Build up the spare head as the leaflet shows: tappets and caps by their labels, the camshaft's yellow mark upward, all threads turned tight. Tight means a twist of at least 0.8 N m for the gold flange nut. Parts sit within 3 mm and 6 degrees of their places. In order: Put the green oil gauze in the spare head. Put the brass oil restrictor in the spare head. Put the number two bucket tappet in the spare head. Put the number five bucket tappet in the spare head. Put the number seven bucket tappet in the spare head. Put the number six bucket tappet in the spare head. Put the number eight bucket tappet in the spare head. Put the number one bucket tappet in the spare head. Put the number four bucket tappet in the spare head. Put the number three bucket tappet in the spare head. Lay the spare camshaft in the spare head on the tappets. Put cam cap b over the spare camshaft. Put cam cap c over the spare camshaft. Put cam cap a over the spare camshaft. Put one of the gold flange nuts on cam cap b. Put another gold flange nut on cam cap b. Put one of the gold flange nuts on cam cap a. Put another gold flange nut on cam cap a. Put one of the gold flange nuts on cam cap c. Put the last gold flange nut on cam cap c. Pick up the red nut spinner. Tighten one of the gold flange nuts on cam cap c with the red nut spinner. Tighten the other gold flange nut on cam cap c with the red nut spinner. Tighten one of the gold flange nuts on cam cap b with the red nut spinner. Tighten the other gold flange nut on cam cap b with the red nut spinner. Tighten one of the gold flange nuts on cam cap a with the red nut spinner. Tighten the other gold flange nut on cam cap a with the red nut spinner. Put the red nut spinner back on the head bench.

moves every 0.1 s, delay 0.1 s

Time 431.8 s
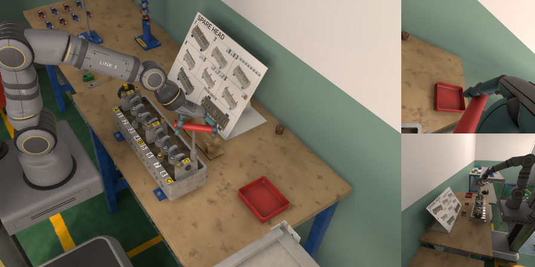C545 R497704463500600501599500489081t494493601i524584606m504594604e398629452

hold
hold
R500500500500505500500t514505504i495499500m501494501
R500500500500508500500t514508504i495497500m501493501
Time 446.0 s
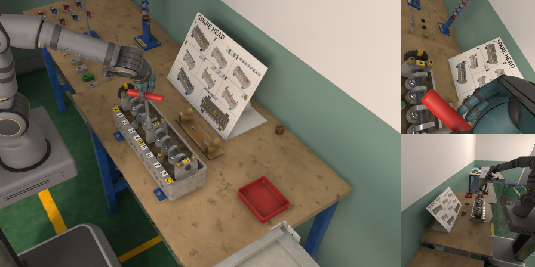C545 R461698496499600499531501595031t512515605i518560606m504559606e381629468

Rt500484500i499517500m500518500
Rt500483500i500517500m500519500
Rt500483499i500515500m500518500
Rt500490499
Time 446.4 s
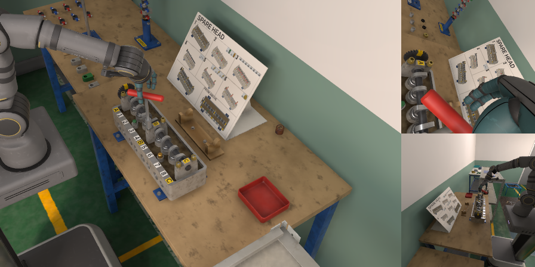C545 R461698496499600499531501595067t512499605i518578606m504578606e381629468

Ri500506499m500507499
hold
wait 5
R500499500498500501500
R500498500494500502500
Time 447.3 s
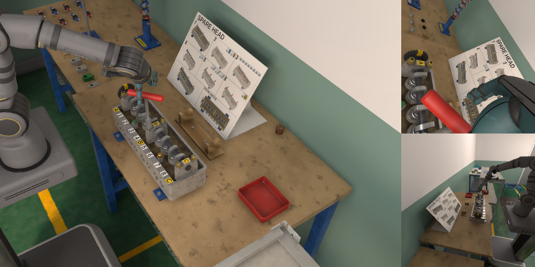C545 R461699496499600499531501595081t512491604i518587605m504588605e381629468

R500496500490500503500
R500495499486501503500
R500495499484501504500
R500495499483501504500
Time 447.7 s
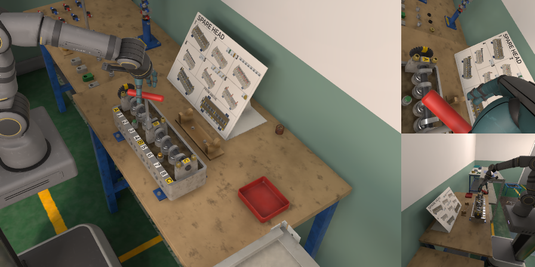C545 R460697495495599486531515594081t512491604i518587605m504588605e382629469

R500495500483501504500
R500495500485501504500
R502496498488500503500
R507498496493499502500
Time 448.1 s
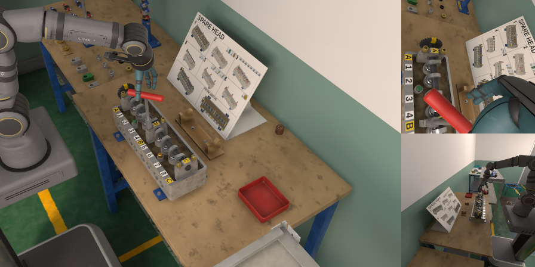C545 R460696494491595471531530590081t512491604i518587605m504588605e383630470

R513499491497498501500
R519500485499497501500
R519500473500495500500
R514500459500493500500
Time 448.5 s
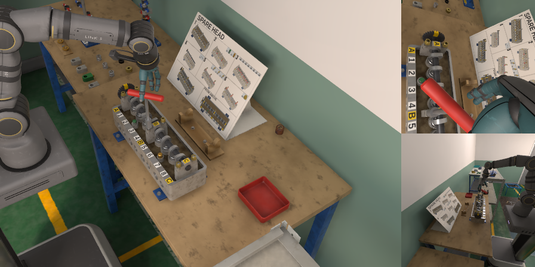C545 R464695490490594467527534590081t512491604i518587605m504588605e388631471

R500500452500491500500
R481500455500490500500
R464500470500490500500
R454500492499490500500
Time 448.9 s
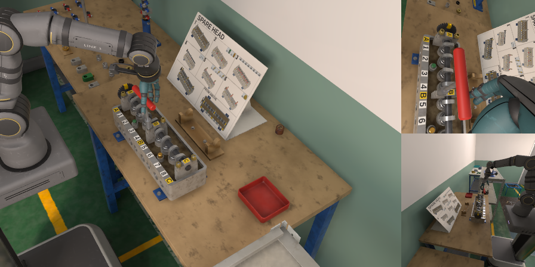C545 R463696478493594467520534592081t512491604i518588605m504588605e388631469

R458500506499491500500
R472500510
hold
hold
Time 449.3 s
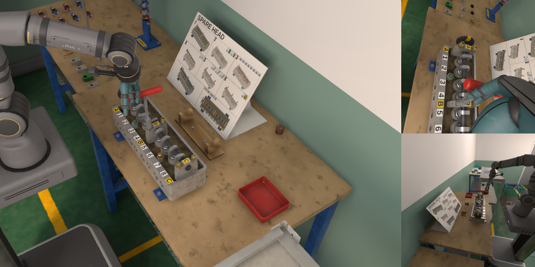C545 R451696478497594465512535593081t512491604i518587605m504588605e376629467

hold
hold
R500500519500497500500
R502500536500494500500
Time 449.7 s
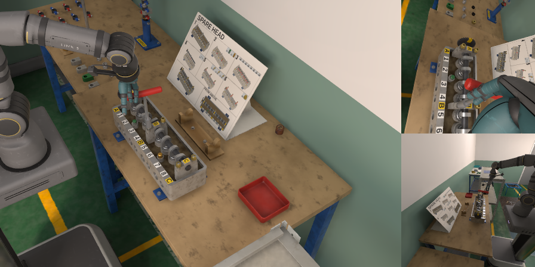C545 R450695479497594465511535593081t512491604i518587605m503587605e375629467

R516500546500491500500
R532500543500490500500
R548501523500490501500
R554501501500490500500
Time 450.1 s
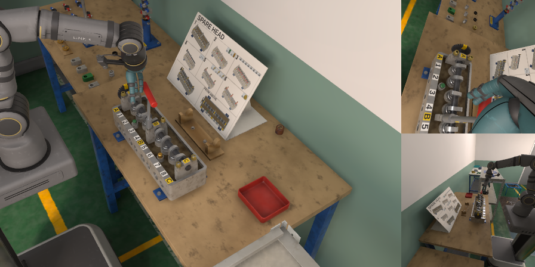C545 R456695491500594465503535594081t512491604i518587605m504587605e381629469

R546501476501490500500
R531501458501490499500m499500500
R506500451500490499500
R483500455500490500500
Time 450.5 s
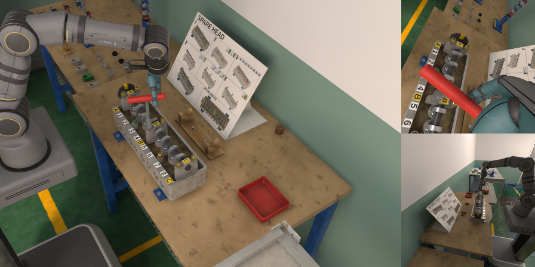C545 R469696484503594466492534594081t512491604i518588605m504588605e395633471

R463500472500490500500
R454500494500490500500
R459500520500490500500
R472500539499490500500
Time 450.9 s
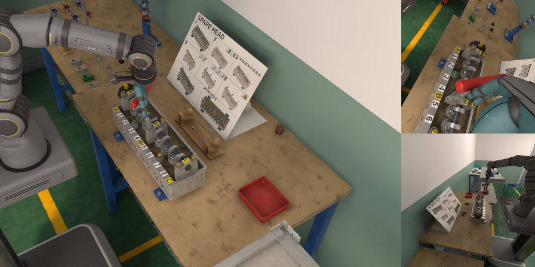C545 R459696476507594467482534592081t512491604i517587605m503588605e388631469

R497500549499490501500
R519501548500490501500m501501500
R541501533500490501500
R552501513500490500500
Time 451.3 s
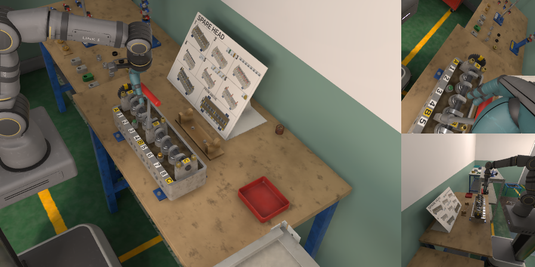C545 R458696490510594467472535589081t512491604i518587605m504587605e386630470

R550501487500490500500m500501500
R539500467500490500500
R516500454501490499500
R493500452501490499500
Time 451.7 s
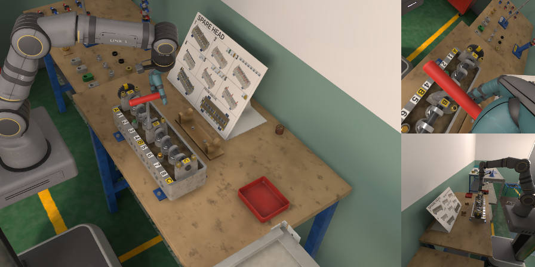C545 R472696487513594468462535586081t512491604i518588605m504588605e401636473

R470500465500490499500
R456500484500490500500
R456500511499489500500
R464500533499489501500
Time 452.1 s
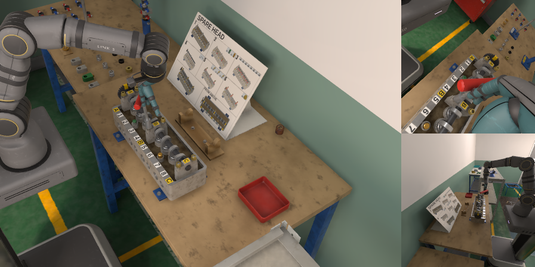C545 R462696478519594471452535581081t512491604i518587605m504588605e392632469

R486501547499490501500
R508501551500490501500
R532501541500490500500
R548501524500490500500
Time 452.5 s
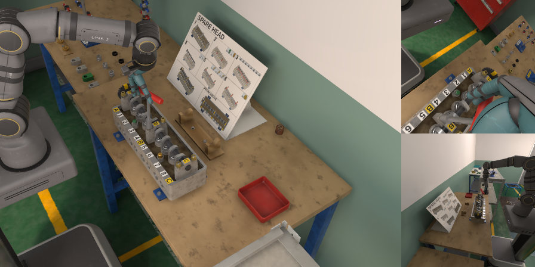C545 R460696490521594472444535575081t512491604i518587605m504587605e391632471

R552500499500490500500m499500500
R546500476501490500500
R525500459501490500500
R503500452501490499500
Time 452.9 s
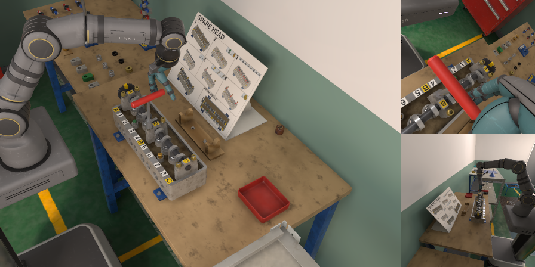C545 R476696488523594475435534568081t512491604i518588605m503588605e407640473

R478500460500490499500
R460500475500490499500
R453500501499490500500
R457500524499490501500
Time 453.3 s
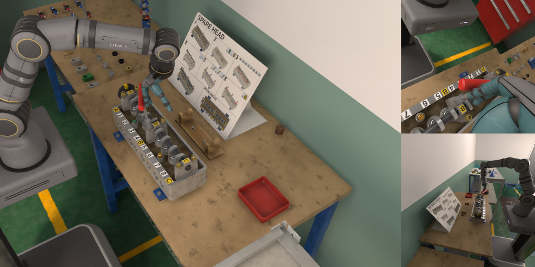C545 R467696479527594478429535561081t512491604i518587605m503587606e398634470

R475501543499490501500
R494501552500490501500
R508501544500492501500
R513501530501494501500m500502500
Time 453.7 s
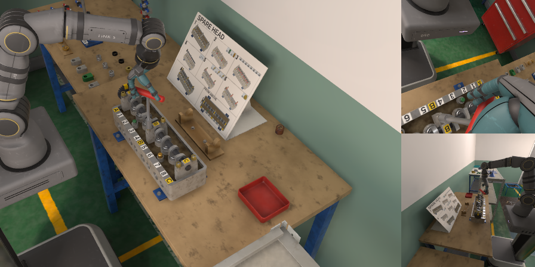C545 R462696493529594480422535552081t512491604i518587605m503587605e396634473

R509504514503497505500
R503509503507499510500
R498513496510500515500m500500499
R495517493512500518500
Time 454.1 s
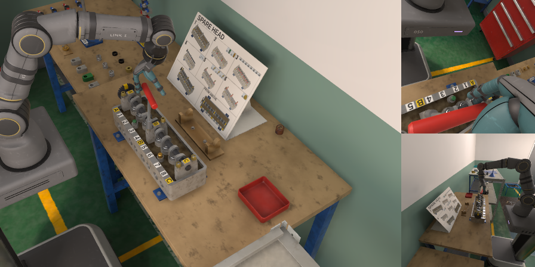C545 R464698497523596485419528552081t512491604i518587605m503588606e400636474

R494517492512500519500m500499500
R495516493511500518500
R497511495
R498506497504500507500
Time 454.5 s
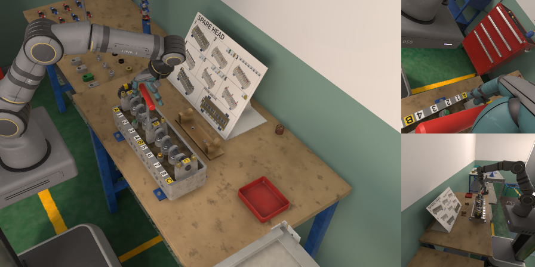C545 R461704495503600498416503554081t512491604i518587605m503588605e408641472

R499502499
hold
hold
R500500500500502500500
R500500500500513500500
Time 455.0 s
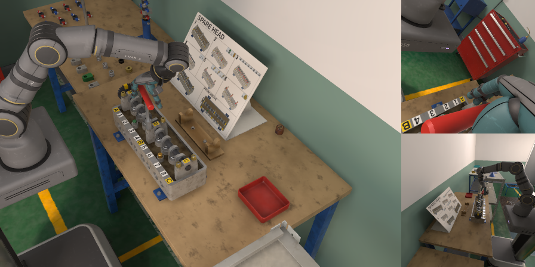C545 R461704495500600500416500554081t512491604i518587605m503587605e409641471

R500500500500527500500
R501499500500542500500
R500499500500551500500
R500499499501555500500
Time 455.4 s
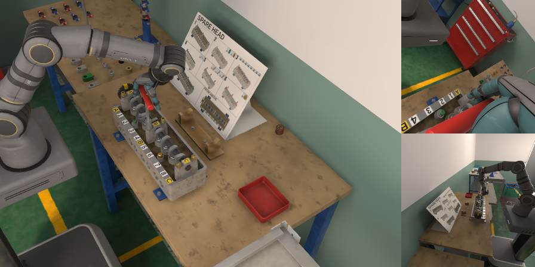C545 R461705495500600499430501571081t512491604i518587605m503587605e406639470

R500499499501557500500
R501499499501557500500
R501500500500558500500
R501500500500558499500
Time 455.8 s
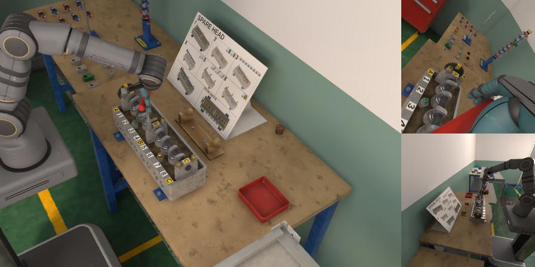C545 R461705495500600499483501599081t512491604i518587605m504587605e394633468

R500500500500556499500
R500499500501549499500
R500499499501540499500
R501499500501533500500
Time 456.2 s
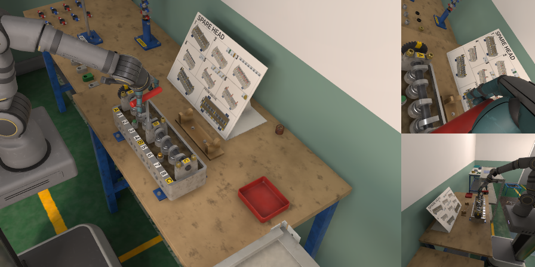C545 R461705495500600499543501591081t512491604i518587605m504587605e380629467

R501500500500530500500
R501500500500529500500
R501500500500529500500
R500499500500529499500
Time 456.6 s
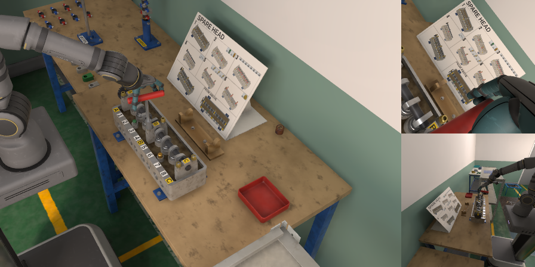C545 R461705495500600500571500570081t512491604i518587605m504587605e372628467

R501499500500529499500
R501499500500529499500t502500500
R501500500501529500500
R501500499501530500500t505501501m497496501
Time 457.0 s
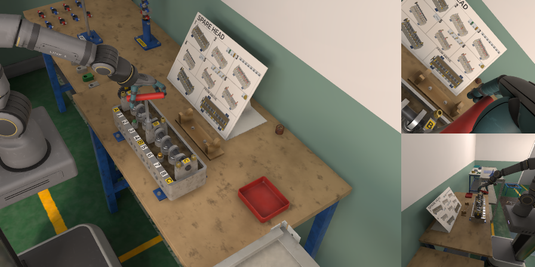C545 R461705495500600499589500545081t509490603i518587605m506590605e367629468

R500500499501530500500t507502501
R499500500500531500500m497494501
R499500500500530500500i497499500m499496501
R500500500500526500500t509511504i496494501m500494501
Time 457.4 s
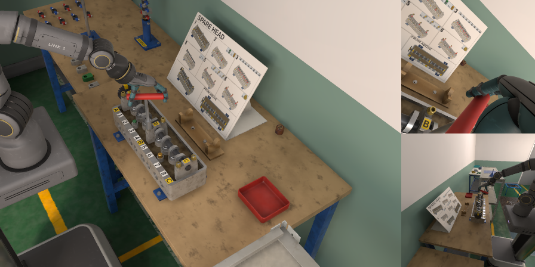C545 R461704495500600500598500517081t504488601i521587605m503592604e365629471

R500500500500521499500t510516506i496490503m501492502
R500499500500517499500t512514506i496493502m500492502
R500499499500515500500t514509505i495497501m500493502
R501500500500498500500t517506504i494498500m499494501
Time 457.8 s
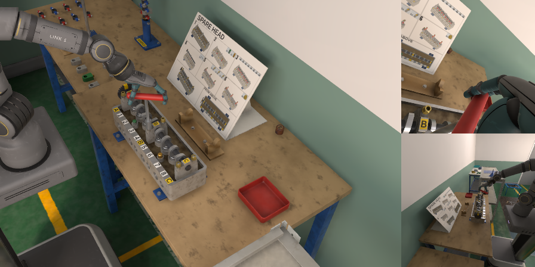C545 R461704495501600500600499496081t495492601i524584606m504592604e364629474

R500501500
Rt518504504
Rt515507505i494495501m501494501
hold
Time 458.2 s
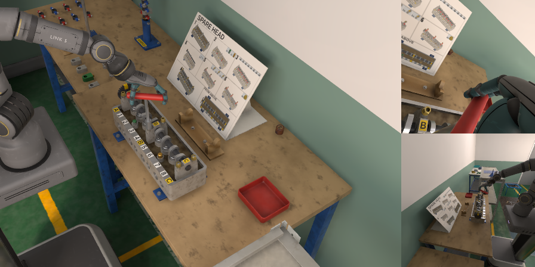C545 R462704495501600500600499501080t499494602i523584606m502589605e364629474

Rt514504504i495497500
R499501500500505501500t514504504i495498500m501496501
R499501500500506501500t514503503i495499499
R499501500500507500500t514506504i495498500
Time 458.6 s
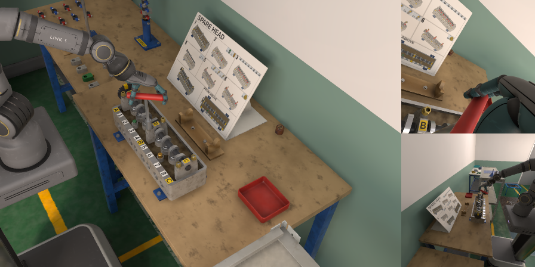C545 R462704495500600500600500499081t498492602i523583606m503589605e365629474

R498501500500507500500
Rt515504504i495499500
Rt516504504
Rt516504504
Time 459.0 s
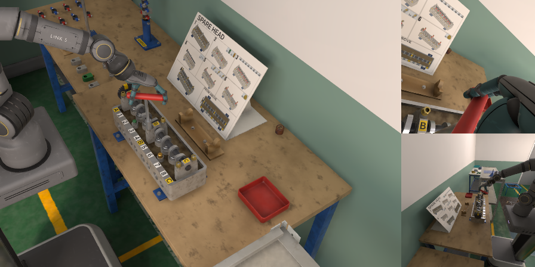C545 R462704495501600500600499497081t496491601i523583606m503589605e365629474

Rt516509505i495497500m500495500
hold
Ri495496500
R499501500500501500500t516509505i494495500m501494501
R499500500500489500500t515515505i494491501m501492501
R498499500500476501500t515519506i494489501m501491501
R498498499499464501500i495490501
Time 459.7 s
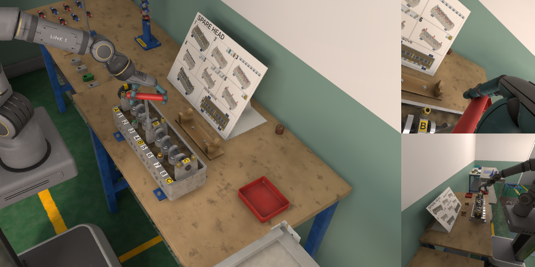C545 R462704495501600500600499500077t497494602i523581607m503588605e365629474

R499497499500456500500t512514503i497494500m501492501
R500495499500449500500i498498499
R500493499501441499500i499500499
R502491500501442499500t503503500i499502498m500496500
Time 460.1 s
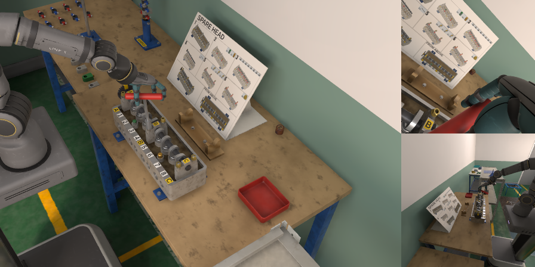C545 R461704495499600500590501543051t509511607i518568609m503582606e367629468

R503492500502457498500t502502500i500502498
Rt501482498i500515497m500500499
R501498500501490499500t500487498i501513498m500496500
Rt500495498i500505499m500490500
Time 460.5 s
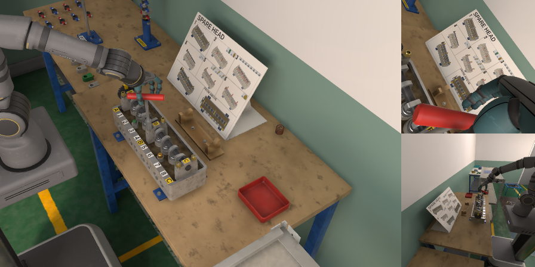C545 R461701495500600500558500581050t513512607i517571607m503578605e375629467

Rt500503498i500493499m500488500
R501500500t500506499i500491499m500488500
Rt500508499i500491499m500495499
Rt500510500i500489500m500495500
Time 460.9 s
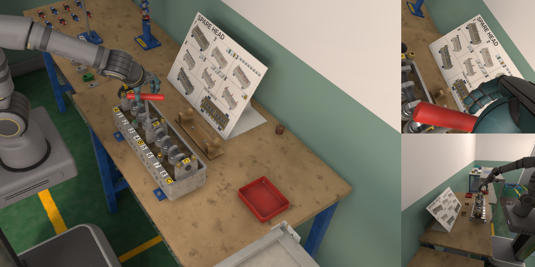C545 R461701495500600500556500583049t513507605i518572605m504566605e376629467

Rt500505500i500497500
Rt501510499i500493500m500494500
R500499500500488500500t500502500i500497500m500496500
R499498500500471500500t500504500i500495500m500495500
